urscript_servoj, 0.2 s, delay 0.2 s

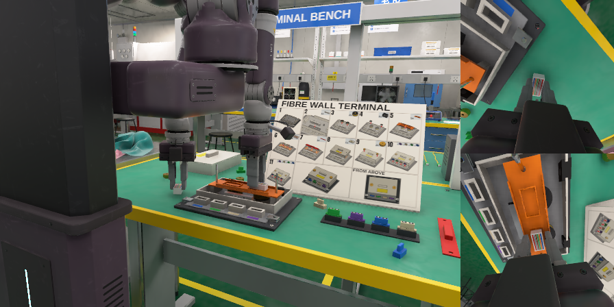R joints -6 22 66 96 9 -5 -93, 296 -168 66, 1 -1 -100, 100 -1 1, 32. L joints -36 50 37 110 1 -17 -119, 253 52 30, 0 1 -100, -45 89 1, 21. Torso joints 802. Base. Camera -455 -476 308, 87 45 -21, 46 -89 2
servoj([-0.1039, 0.3793, 1.1591, 1.6764, 0.1556, -0.0811, -1.6148]) # right
rq_move(169) # right
servoj([-0.6242, 0.8683, 0.6413, 1.9266, 0.0196, -0.2909, -2.0689]) # left
rq_move(198) # left
set_torso([0.802])
set_base([0.000, 0.000, 0.0000])

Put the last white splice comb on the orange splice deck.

servoj([0.1730, 0.3460, 0.9319, 1.9080, 0.1708, -0.0551, -1.8485]) # right
servoj([-0.7469, 0.6504, 0.5387, 1.9852, 0.0858, -0.0216, -1.6094]) # left
rq_move(254) # left
set_base([0.000, 0.000, -0.0004])
